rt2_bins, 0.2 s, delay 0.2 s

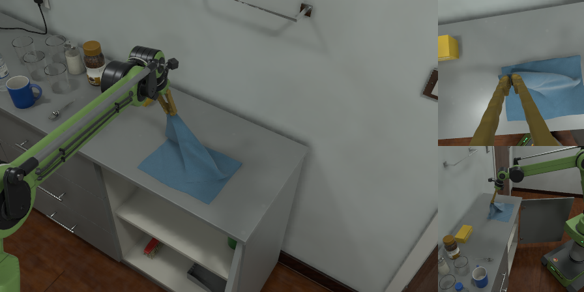R 754 -479 971, 28 -24 -93, -65 -76 0, 2. Camera -288 -367 1893, 67 -18 -72, -22 -97 3

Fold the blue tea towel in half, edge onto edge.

0 143 112 134 128 128 127 241
